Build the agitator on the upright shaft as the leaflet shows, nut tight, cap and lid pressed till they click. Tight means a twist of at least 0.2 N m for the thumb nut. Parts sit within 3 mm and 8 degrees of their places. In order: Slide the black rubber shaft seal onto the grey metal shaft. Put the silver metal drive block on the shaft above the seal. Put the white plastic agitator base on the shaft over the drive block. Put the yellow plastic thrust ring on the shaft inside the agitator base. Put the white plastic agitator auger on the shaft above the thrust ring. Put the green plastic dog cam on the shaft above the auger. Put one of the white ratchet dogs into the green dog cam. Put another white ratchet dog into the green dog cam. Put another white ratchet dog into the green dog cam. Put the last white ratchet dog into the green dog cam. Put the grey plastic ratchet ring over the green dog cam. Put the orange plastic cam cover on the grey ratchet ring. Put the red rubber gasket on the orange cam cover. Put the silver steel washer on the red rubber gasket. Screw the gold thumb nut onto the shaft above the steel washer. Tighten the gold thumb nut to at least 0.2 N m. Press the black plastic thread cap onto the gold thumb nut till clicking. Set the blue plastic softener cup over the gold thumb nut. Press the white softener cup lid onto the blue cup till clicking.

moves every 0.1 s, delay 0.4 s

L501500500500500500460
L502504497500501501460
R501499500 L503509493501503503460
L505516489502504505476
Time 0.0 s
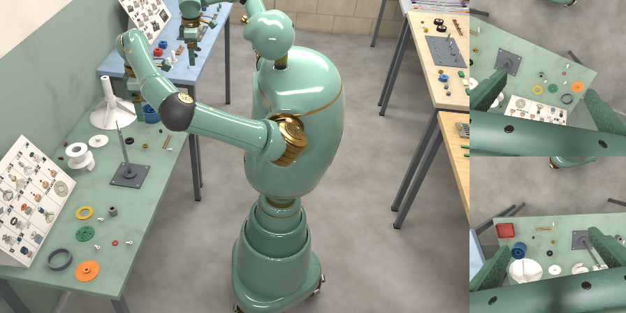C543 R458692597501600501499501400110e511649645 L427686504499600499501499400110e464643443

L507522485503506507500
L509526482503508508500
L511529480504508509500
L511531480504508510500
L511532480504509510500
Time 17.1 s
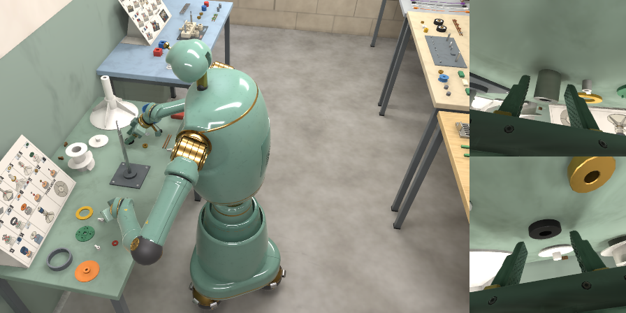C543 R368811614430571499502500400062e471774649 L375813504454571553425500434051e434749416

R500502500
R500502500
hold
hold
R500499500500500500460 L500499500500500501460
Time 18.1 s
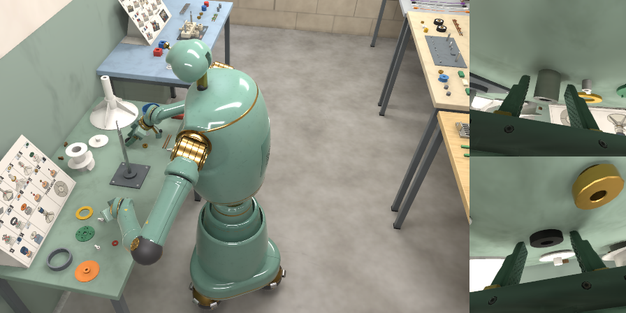C543 R368814614430571499502500400045e471775648 L375813504453570553424499434051e434749416

L500500500500500500490
L500500500500500500490
R500500500 L500500500500500500490
hold
hold
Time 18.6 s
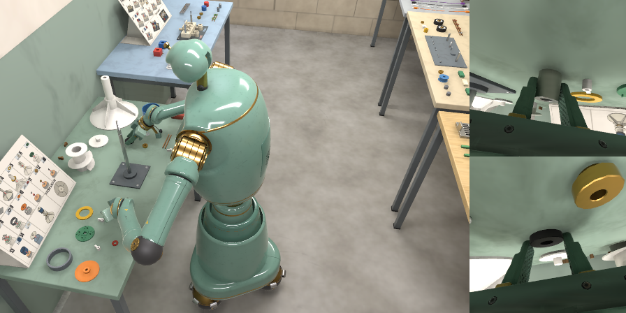C543 R368814614430571499502500400043e471775648 L375813504453570553424500434030e434749416

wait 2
R500491499 L499493501
R501482499 L497485501
R503473498 L497475501
R504465496 L497466502
R504458494 L496462505501502500500
R504455492500499500500e488489508 L494460508501504500500
R505455486500496500500 L494460512500506500500
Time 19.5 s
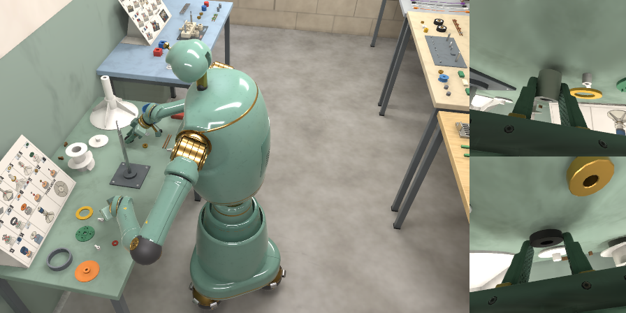C543 R368809614430571499502500400043e470774650 L374809504453571553425500434030e433746415

R505457479500493500500 L495460514500507500500
R505458475500492500500 L496459515500508500500
R506458473500492500500 L496459515500508500500
R506458473500492500500 L498459514501506500500
R505458474500492500500 L500460512501505500500
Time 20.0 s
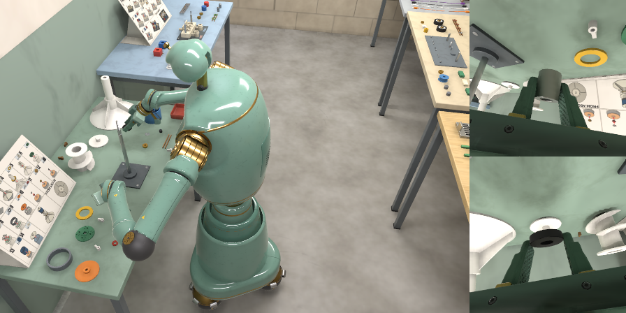C543 R371786608430571496506500400043e464769652 L371788508457570557420500440030e427738414

R506458474499492499500 L502459511500504500500
R506457474499491499500 L503458511500503500500
R506457474500491500500 L504458510500503500500
R507458474500492500500 L504460509500503500500
R507459475500492500500 L504465507500503500500
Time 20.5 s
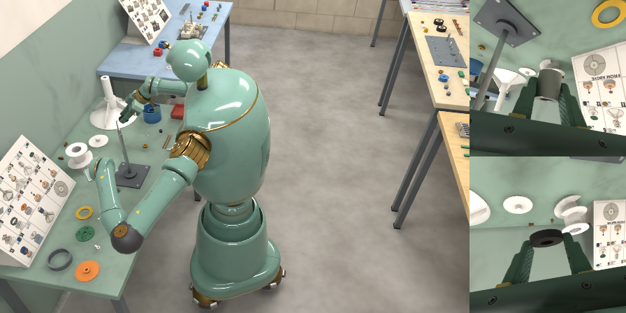C543 R373765595431571487519501402043e451764651 L370768515464570561414500449030e421735417

R507462475500492500500 L503471506
R507467472500493500500e472471487 L502477504501501500500
R506475467499494500500 L502482504
R505487467499496500500 L501486503500501501500
R504497470 L500489503500501501500
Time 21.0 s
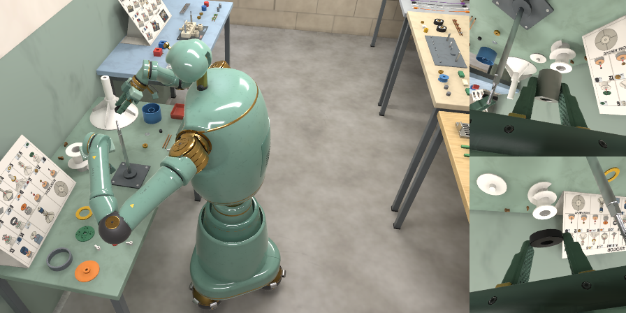C543 R377740580434571475535501406043e430745648 L372744520468571563411500454030e412727422

R503502476 L501493502
R502502481e490500484
R502503485e493502487
R502504488e496501490
R502503492e498502493
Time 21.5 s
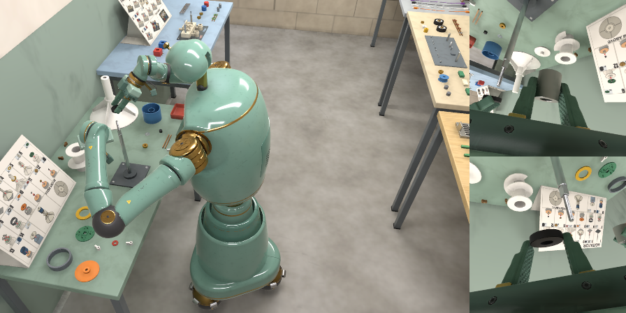C543 R380732565436571471542500409043e420737639 L372737522468570564410500456030e409725424

R501504494
R500504496
R500503498
R501502500
hold
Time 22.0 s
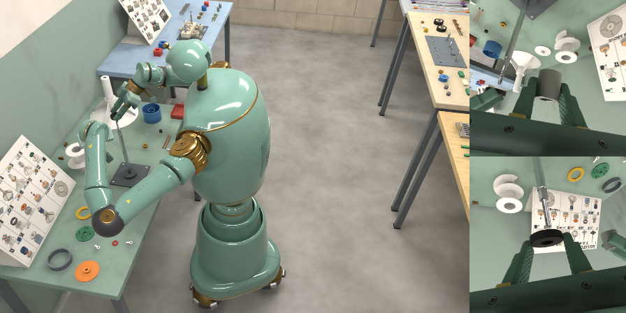C543 R381734557436571470542500409043e417737633 L372736522468570564410500456030e409725424

hold
hold
hold
R501499500
hold
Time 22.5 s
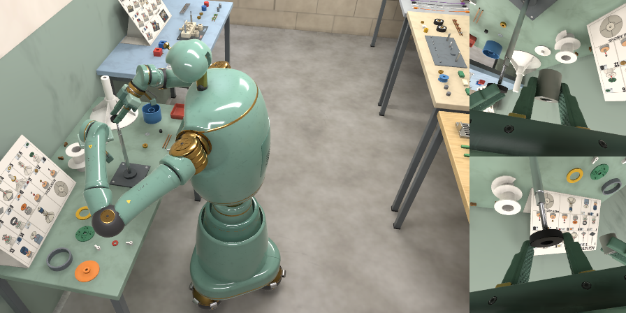C543 R380736556436571470542500409043e417739632 L372736522468570564410500456030e409725424

R501499500
hold
R501499500
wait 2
R501502500
R500505499
R500508499
R500511498
R501514499
R501515500
R501513500e506515498
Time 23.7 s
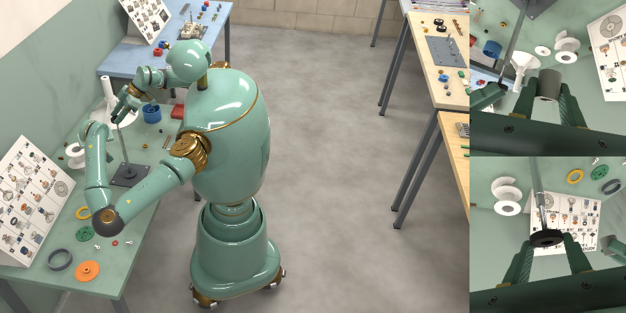C543 R380738556436571470542500409043e417741632 L372736522468570564410500456030e409725424

R502510500e505512497
R501508500
R500506500 L501498500
R500505500
R501504500
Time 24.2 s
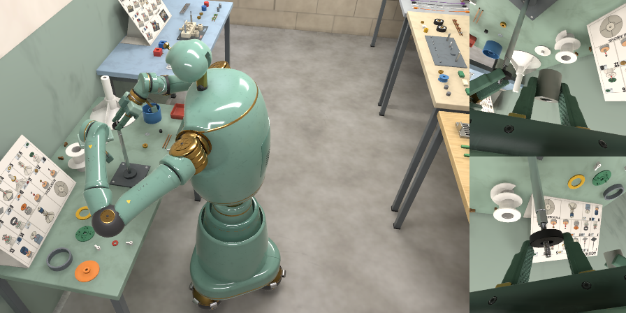C543 R381745555436571470542500409043e420747632 L372736522468570564410500456030e409725424

R501502500
hold
hold
R500500500
R500501501
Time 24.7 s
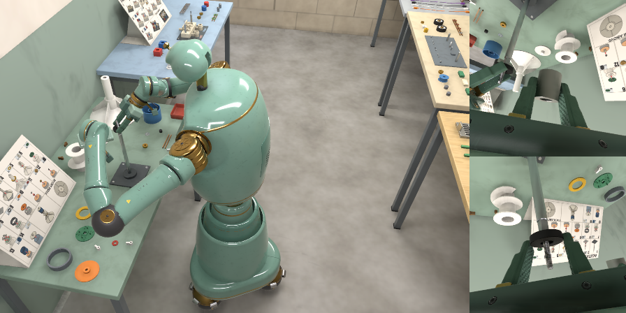C543 R381748555436571470542500409043e422751631 L372736522468570564410500456030e409725424

R500501501
R500501501
hold
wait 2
R501500500
R501501500
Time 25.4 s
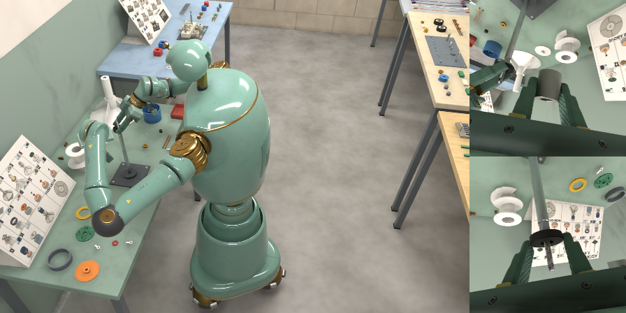C543 R380749556436571470542500409043e423752632 L372736522468570564410500456030e409725424

R501502500
R501503500
R500503500
R500504500
R501505500
R501505499
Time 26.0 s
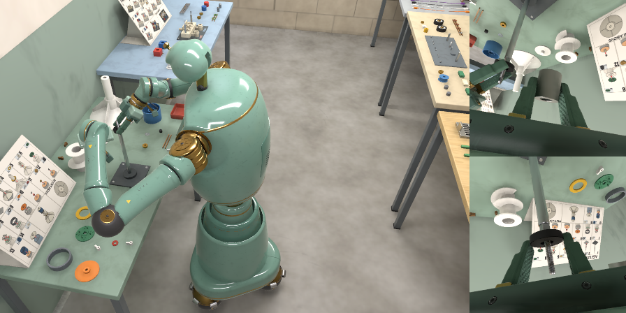C543 R380749556436571470542500409043e423752632 L372736522468570564410500456030e409725424

R500505499
R501505500
R501505501
R500504500
R500504500
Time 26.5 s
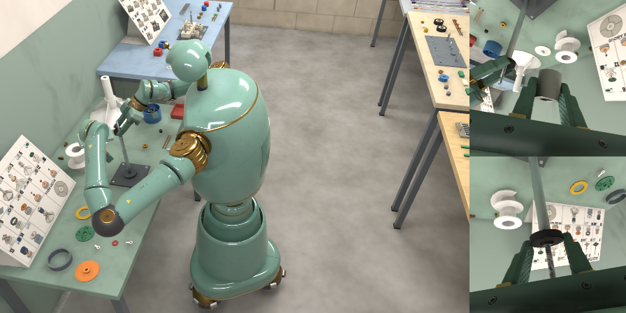C543 R380752555436571470542500409043e424754632 L372736522468570564410500456030e409725424

R500505500
R500507500
R500509500
R500509500
R500510500
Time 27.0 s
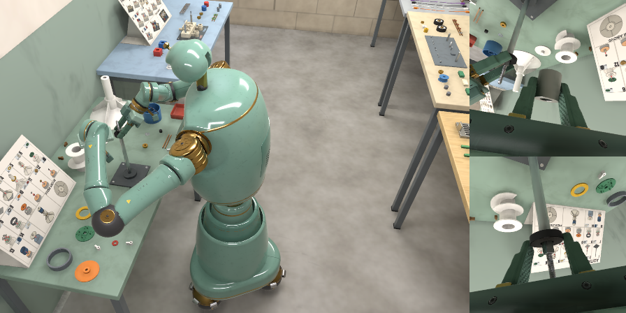C543 R380755555436571470542500409043e426756632 L372736522468570564410500456030e409725424

R500511500
R500510500
R500506500
hold
hold
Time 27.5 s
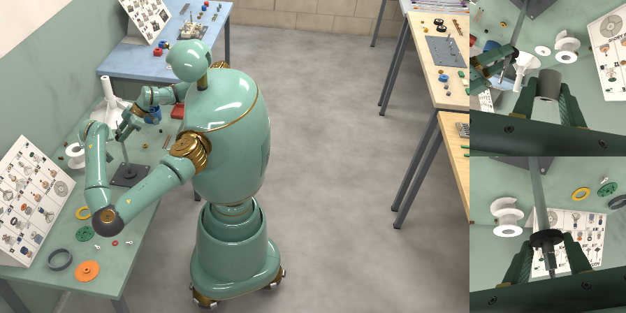C543 R380761555436571470542500409043e429761632 L373736522468570564410500456030e409725424

hold
R500505500
R500510501
R501516501
R501520500
R501523500
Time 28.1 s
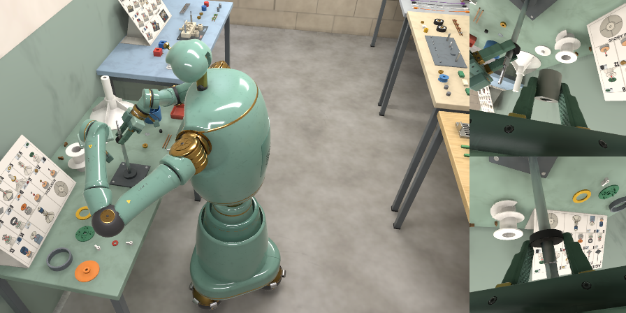C543 R380762555436571470542500409043e430762633 L373736522468570564410500456030e409725424

R501525500
R501527501
R502527501
R501527501
R500527500
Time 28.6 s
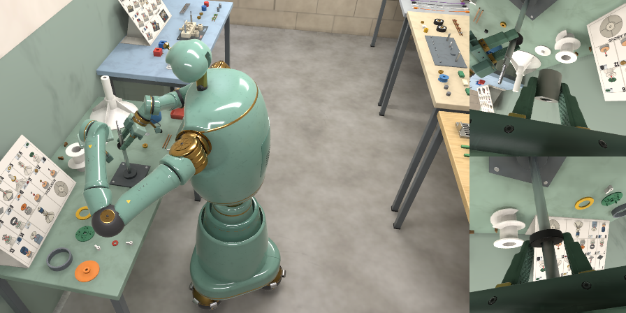C543 R380773556436571470542500409043e437768634 L372736522468570564410500456030e409725424

R500527500
R500526500
R500526500
R501525500
R500522501
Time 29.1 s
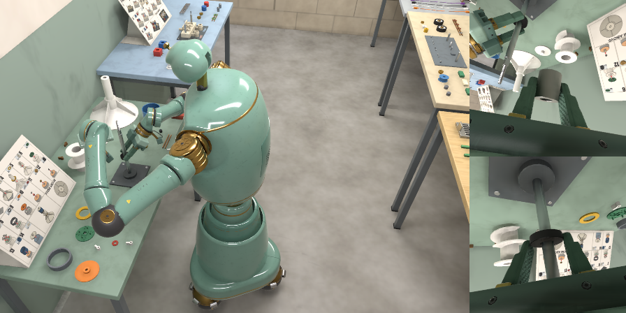C543 R380787556436571470542500409043e444772635 L373736522468570564410500456030e409725424

R499518500
R500515501
R501512500 L500500500
R501510500
R500508500
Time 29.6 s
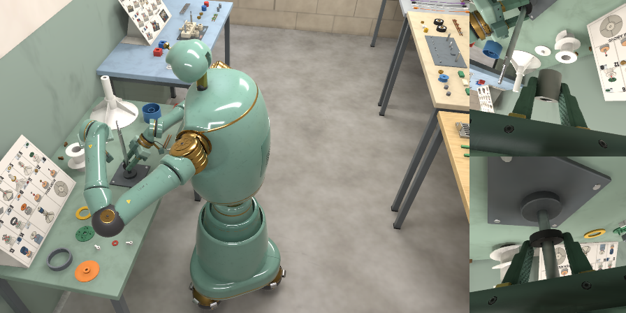C543 R380802555436571470542500409043e450776635 L373736522468570564410500456030e409725424

R500505500
R501504500
hold
hold
R500499500
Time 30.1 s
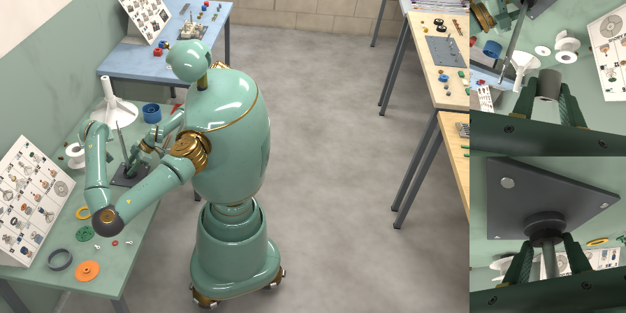C543 R380808556436571470542500409043e451777635 L373736522468570564410500456030e409725424

hold
R500499500500500500523
hold
hold
hold
R502499500
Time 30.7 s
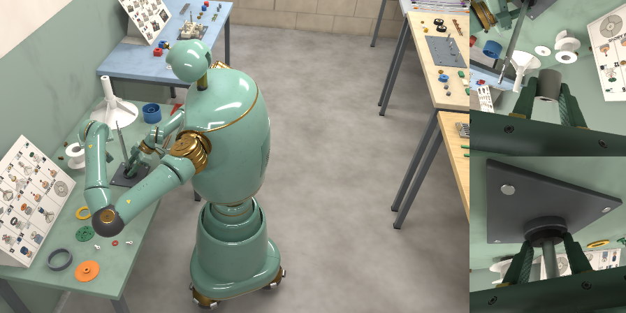C543 R380809556436571470542500409043e452777635 L372736522468570564410500456030e409725424

R506494502
R510489505 L501499501
R515483507 L502498505500498500500
R519478509e506495512 L503498510500496500500
R520472512e506492516 L505497516500494500500
R517468516500499501500e506489520 L507496522500492500500
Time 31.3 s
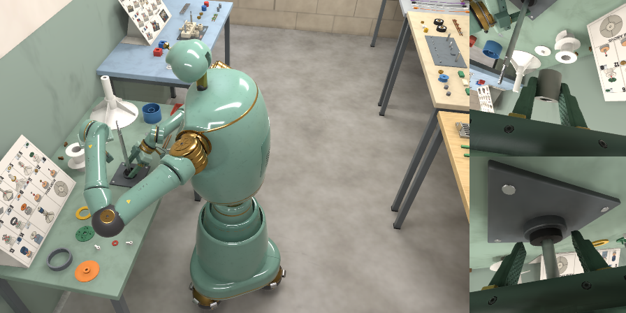C543 R381808556436571470542500409066e452777636 L372736522468570564410500456030e409725424

R506467521498498503500e504482526 L507495526500490500500
R493468525497497505500 L508495529500489500500
R487468527497496505500 L509494530500489500500
R486467527497496505500 L509494530500489500500
R485465526497496506500 L509495531500490500500
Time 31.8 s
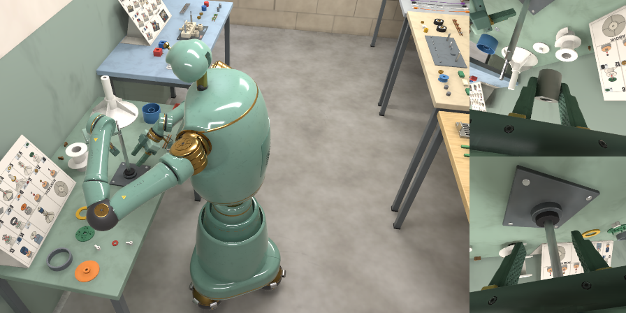C543 R391795562436570470543500410066e456773643 L374735529463570561415500448030e403724430

R484465525497496506500 L508495531500492500500
R486466526497496505500 L507497531
R488467526497496505500 L506500529
R490471523497497505500 L504510519
R491476518498498504500 L502519507501500501500
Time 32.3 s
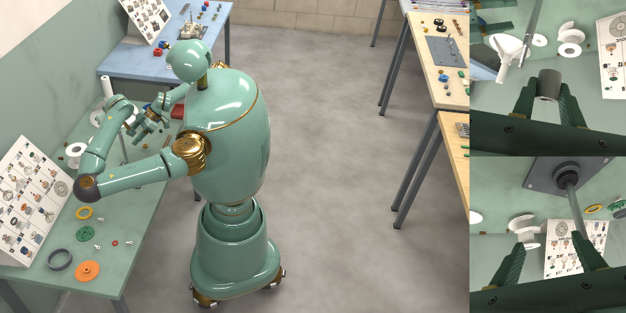C543 R384777576432562461549499413066e458759659 L379733546451571552427500431030e390716450

R492481513498498503500 L501522500
R494485511499498503500 L501518499
R495489510499499502500 L501514500
R497492507499499501500 L501510500
R498495503 L501508499
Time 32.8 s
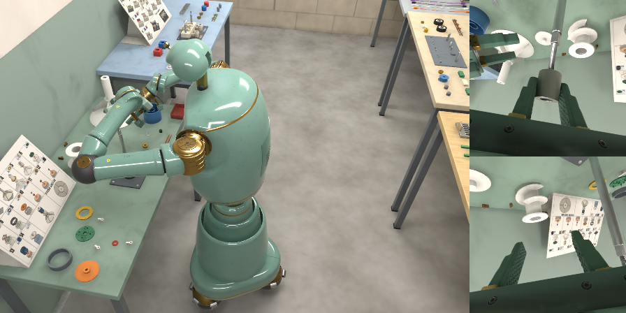C543 R378760589429554454554500416066e463744669 L381737558449570550430500429030e385715464

R500498501500500501500 L501507499
L501505500
L501503500
R500499499 L500501500
L500500500
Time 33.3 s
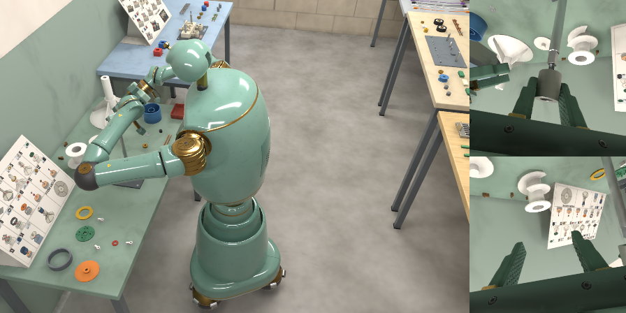C543 R375755594429551451556500417066e465740671 L381745558449570550430500429030e386721464

hold
hold
L502499499
L502500498
L502500498
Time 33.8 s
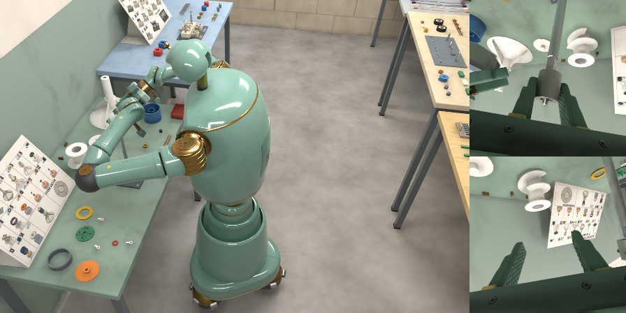C543 R375755594429550451556500417066e465740671 L381747558449570550430500429030e386723463

L502500499
hold
hold
L501500500
L501501500
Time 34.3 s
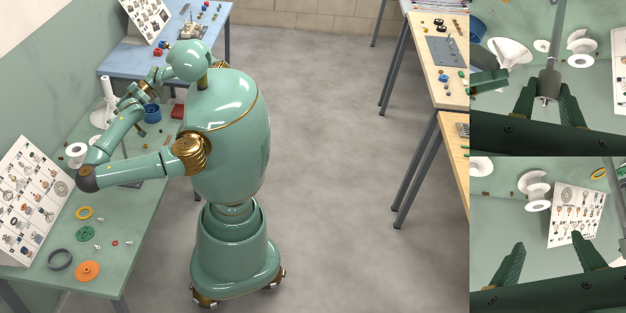C543 R375755594429550451556500417066e465740671 L382747558449570550430500429030e386723463

L502502500
L502503500
L501503499
L501503500
L501504500
L501505500
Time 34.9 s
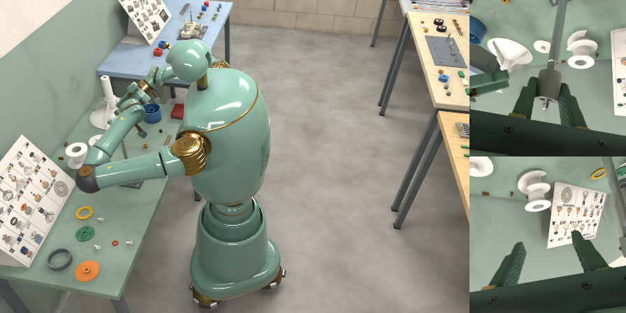C543 R375755594429550451556500417066e465740671 L382748558449570550430500429030e386724463

L501505499
L501505499
L501505500
L501504500
L501504500
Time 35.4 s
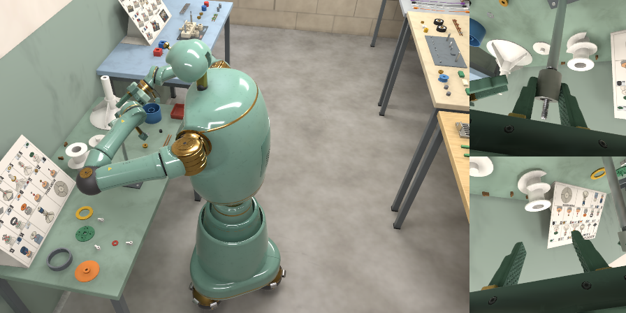C543 R375755594429550451556500417066e465740671 L382751558449570550430500429030e386726463

L501505500
L501506500
L501508500
L501509500
L501510500
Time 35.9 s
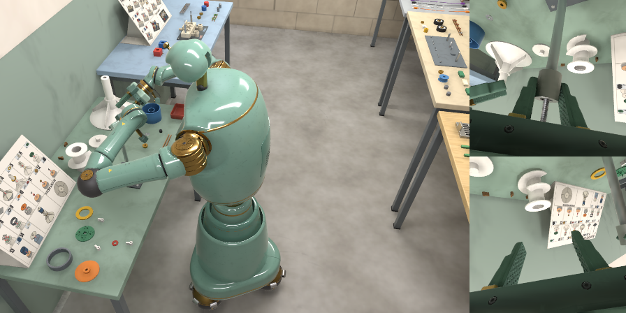C543 R375755594429550451556500417066e465740671 L382754558449570550430500429030e387728463

L501510500
L501509499
L501505499
L501501500
hold
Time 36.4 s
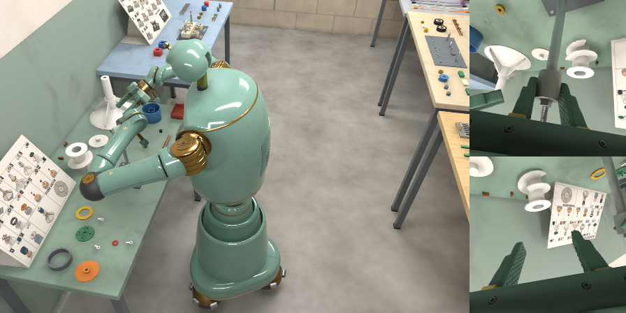C543 R375755594429550451556500417066e465740671 L382759558449570550430500429030e388732462

hold
R498501505500503500500 L501503499
R496502510500506500500 L501508499
R493502516500509500500 L501513500
R490502521500512500500 L501516500
R489503526500514500500 L501518499
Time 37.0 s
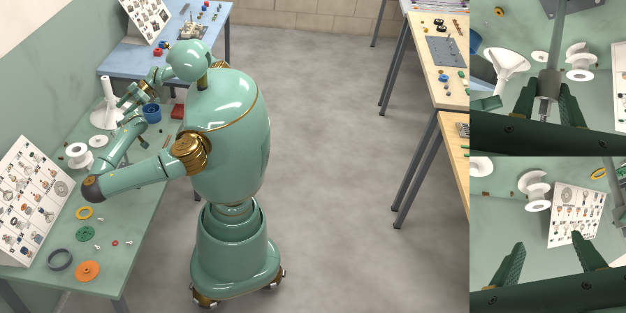C543 R375755594428550453555500416066e465740671 L382762558449570550430500429030e388734462

R489504528500515500500 L501520499
R489504529500516500500 L501522499
R488504529500517500500 L501522500
R488504529501517500500 L501522500
R489504530501516500500 L501522500
